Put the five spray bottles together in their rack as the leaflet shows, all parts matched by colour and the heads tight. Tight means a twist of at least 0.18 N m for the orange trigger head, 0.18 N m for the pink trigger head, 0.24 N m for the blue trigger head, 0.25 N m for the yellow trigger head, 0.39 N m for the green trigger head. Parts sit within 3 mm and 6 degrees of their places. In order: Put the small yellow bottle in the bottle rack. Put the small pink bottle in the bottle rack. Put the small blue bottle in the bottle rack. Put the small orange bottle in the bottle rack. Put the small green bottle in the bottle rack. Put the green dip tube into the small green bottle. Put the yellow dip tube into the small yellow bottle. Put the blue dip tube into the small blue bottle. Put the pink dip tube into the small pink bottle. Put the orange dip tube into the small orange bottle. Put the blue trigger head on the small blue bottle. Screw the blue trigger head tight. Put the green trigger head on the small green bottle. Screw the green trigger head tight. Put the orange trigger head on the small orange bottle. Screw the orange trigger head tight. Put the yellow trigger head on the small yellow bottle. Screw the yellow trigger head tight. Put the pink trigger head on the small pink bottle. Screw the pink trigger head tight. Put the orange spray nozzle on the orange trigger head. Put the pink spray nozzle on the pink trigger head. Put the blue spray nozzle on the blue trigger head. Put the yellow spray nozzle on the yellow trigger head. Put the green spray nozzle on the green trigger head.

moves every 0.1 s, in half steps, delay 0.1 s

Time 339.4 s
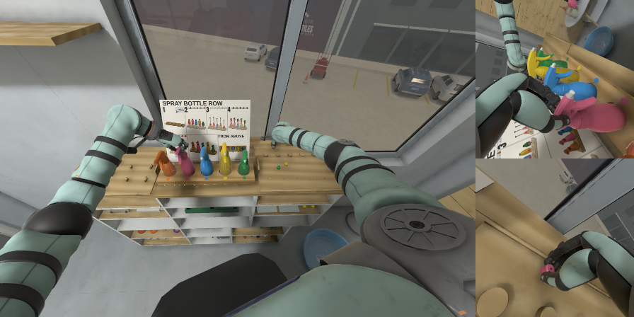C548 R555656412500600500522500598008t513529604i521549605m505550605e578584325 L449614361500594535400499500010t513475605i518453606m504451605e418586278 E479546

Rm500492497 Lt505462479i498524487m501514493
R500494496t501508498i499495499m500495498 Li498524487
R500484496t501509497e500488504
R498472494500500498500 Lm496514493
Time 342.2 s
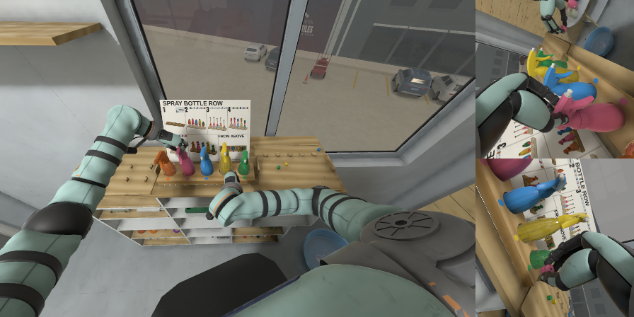C548 R502629332534586539472470591008t513528604i520549605m505549605e568613307 L448615361500594535400499500007t512472604i517453605m500453605e418586278 E479546

R426480494529458463500e443474534
R430480494529458461500e447466537
R430478494529458459500e445456541
R430478494529458459500e443438549
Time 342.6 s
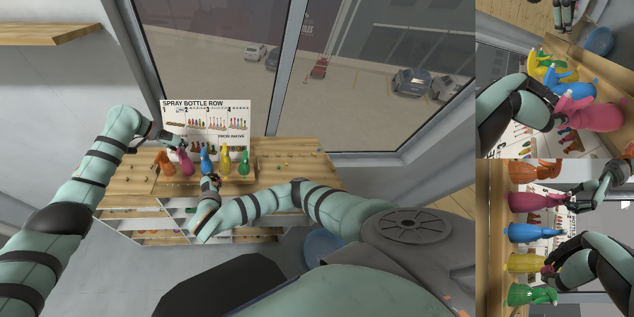C548 R483623331539559570433465566008t512528604i520549605m505549605e550606313 L449614361500594534400499500007t512472604i517453605m500453605e418586278 E479546

R430480496529458459500
R432480498527458459500 Lt503464479m504514492
R436480506527458459500
R440480516527458459500
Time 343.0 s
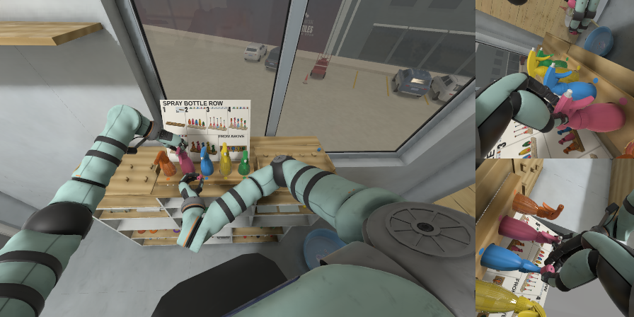C548 R467619331527529592408479534008t512528604i520549605m505549605e536589323 L449615361500594534400500500007t512472604i517454605m501453605e418586278 E479546

R445480525527458461500e441376532
R449482535525460463500
R453484541519468467500
R459488539515476476500
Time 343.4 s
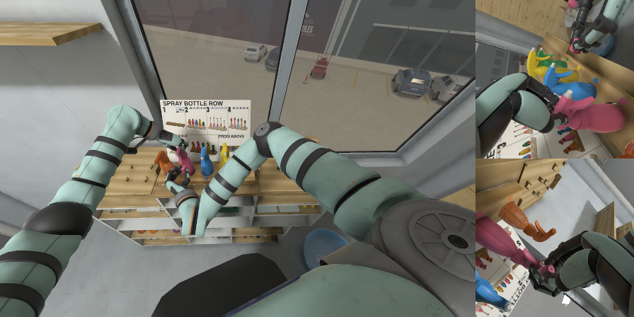C548 R454615339503504600400502503008t512528604i520549605m505549605e524565326 L449615361500594534400500500007t512472604i517454605m501453605e418586278 E479546

R471490529508486486500
R484494518502494494500e486474496
R494496506e490486496
hold
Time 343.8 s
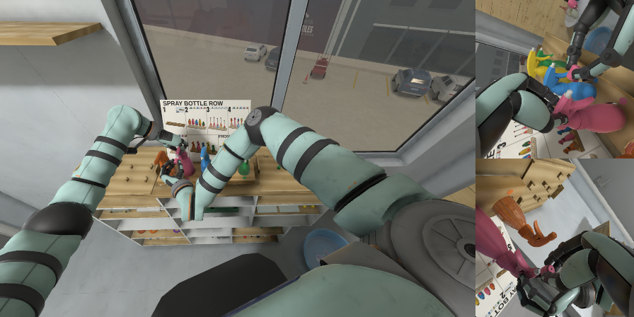C548 R449614344497499600400509497008t512528604i520549605m505549605e520559325 L449615361500594534400500500007t512472604i517454605m501453605e418586278 E479546

hold
R502498498
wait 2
R504498500 L504496498
R506498500
hold
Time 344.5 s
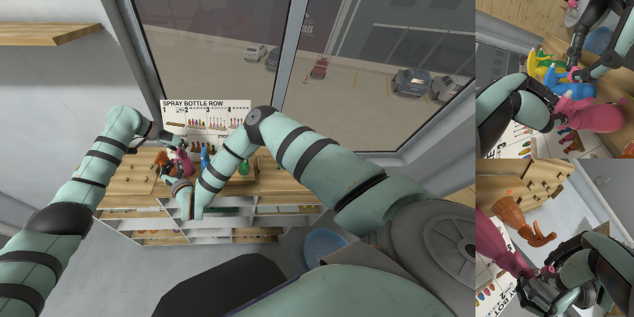C548 R449614344497500600400509497008t512528604i520549605m505549605e520559326 L449615361500594534400500500007t512472604i517454605m501453605e419586278 E479546

L502494498
hold
hold
R500498502500498500500
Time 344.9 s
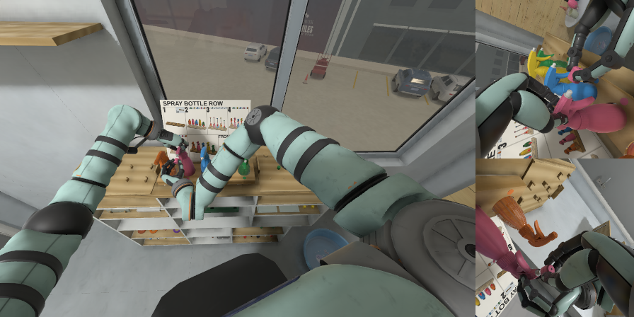C548 R450614344497500600400509497008t512528604i520549605m505549605e520559326 L449614361500594534400500500007t512472604i517454605m501453605e418585278 E479546

R498498504498494500500
R498498508498494500500
R500498512500494500500
R500496510
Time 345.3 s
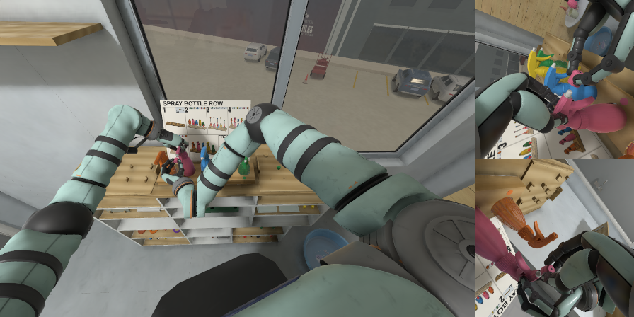C548 R449614345494501600401509494008t512528604i520549605m505549605e521557326 L449614361500594535400500500007t512472604i517454605m501453605e419585278 E479546

R500496506
R500496506 L502498496
R502496508
R502496508 L502496494
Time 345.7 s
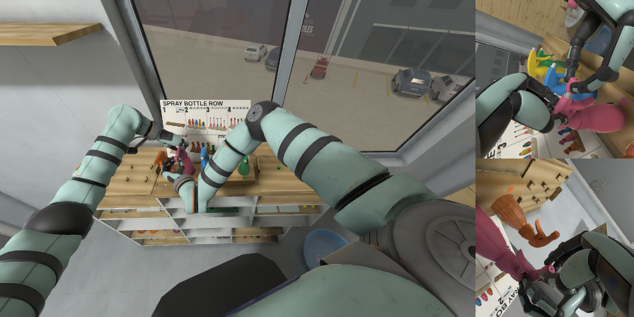C548 R448614348492500600401509492008t512528604i520549605m505549605e521556326 L449615361500594535400500500007t511473604i517454605m501453605e418586278 E479546

R502496510 L502496492
R502496510
R502496508 Lm503516491
R502496508 L500496494
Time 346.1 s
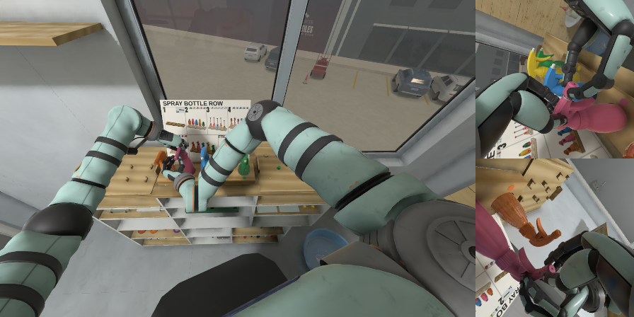C548 R448614349492500600401509492008t512529604i520549605m505549605e521556326 L449615361500594535400500500007t510473604i517454605m501453605e418586278 E479546

L500496492m502515492
R504498506 Lt505464480m500512494
R504500508t502511497i499491497m500492497
hold
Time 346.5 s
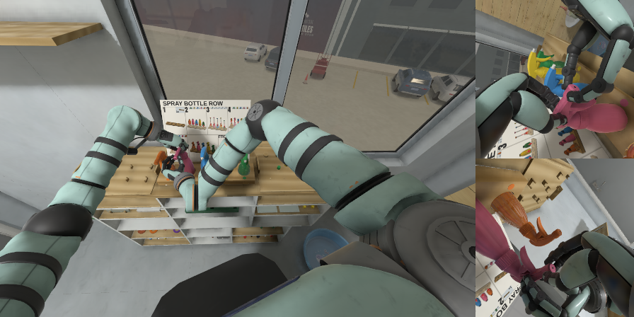C548 R448614349491500600401509491007t512530603i520549605m505550605e521556326 L449614360500594535400500500007t510472604i517454605m506452606e418586277 E479546

L500496494
R504496504 L500496498
R504496498 L500496500t505471487i499519490m498510495
R504498496 Lt501490497i500507497m499503499
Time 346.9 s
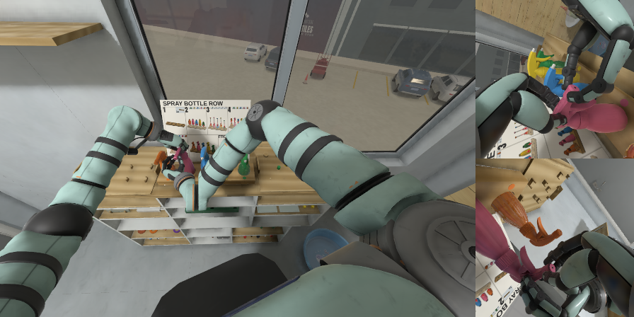C548 R448614349492500600401509492007t512530604i521549605m505550605e521556326 L449615361500594535400500500007t510472604i517454605m507452606e418586278 E479546

R502498494 L500496498t499500500i500499500m500499500
Re496498498 Lt499501500i499499500m501499500
R502498498 L500496498t498501500i499499500m501498500
Lt499502500i499498500m501498500
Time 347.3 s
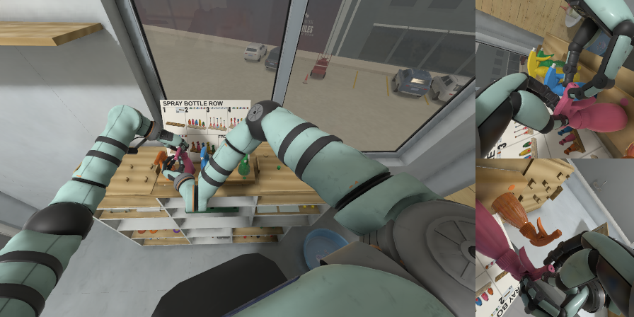C548 R448614349492500600401509492007t512529604i521548605m505549605e521556326 L449615361500594535400500500011t511475605i517452605m507450606e418586278 E479546

Lt499504499i500494499m500495499
R502496500 Lt501509499i500488499m500490499
Lt502508500i501488500m498490500
hold
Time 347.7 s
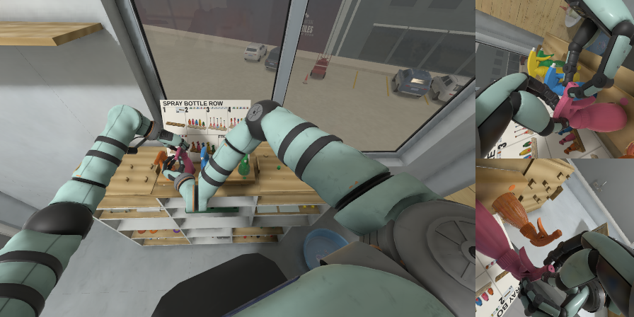C548 R448614349492500600401509492007t512528604i521548605m505549605e521556326 L449614361500594535400500500025t511481604i517444605m507443605e418586278 E479546

Lm499497500
Lt501500500m498499500
hold
hold
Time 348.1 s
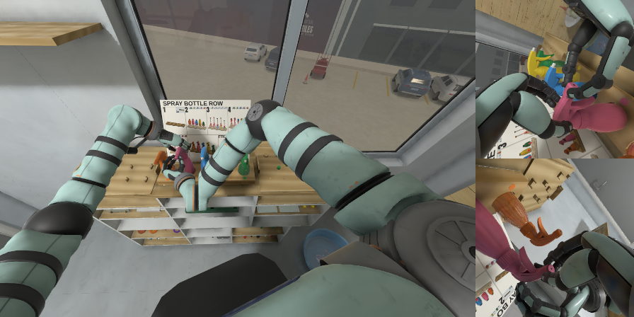C548 R448614349492500600401509492007t512528604i521548605m505549605e521556326 L449614361500594535400500501033t513484604i518438605m504438605e418586278 E479546

R502498496t503513496
R504498496500498500500
R506500496502496500500
R506500496502496500500
R506500496
